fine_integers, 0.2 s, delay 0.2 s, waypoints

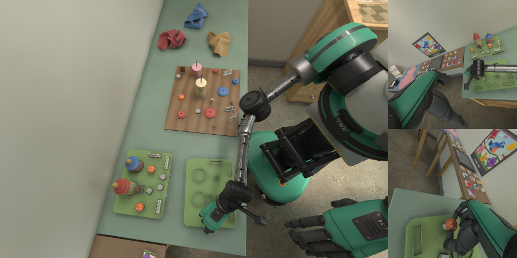R 631 98 51, 1 -4 -100, 90 44 -1, 15, tips 18 25 107, 18 67 108, 6 44 63, -10 42 56, -22 42 51. L 438 153 361, 0 0 -100, -100 0 0, 96, tips 15 12 123, 21 -106 124, 4 -106 125, -13 -107 122, -28 -104 102. Base. Camera 655 30 797, -12 -37 -92, -92 39 -3
63070,9814,5100,16488,26349,-470,1526,1778,2533,10680,1774,6668,10811,636,4449,6306,-1046,4233,5615,-2189,4208,5092,43847,15277,36097,22208,-22208,-13,9600,1508,1199,12309,2109,-10567,12423,400,-10621,12529,-1253,-10689,12155,-2814,-10438,10221,0,0,0

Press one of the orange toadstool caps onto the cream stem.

62986,9838,4230,16492,26355,-479,40,1806,3375,10379,1931,5686,10426,638,4457,6306,-974,4184,5665,-2119,4118,5155,43880,15282,36155,22215,-22209,-6,9600,1508,1199,12309,2109,-10567,12423,400,-10621,12529,-1253,-10689,12155,-2814,-10438,10221,-8,26,8
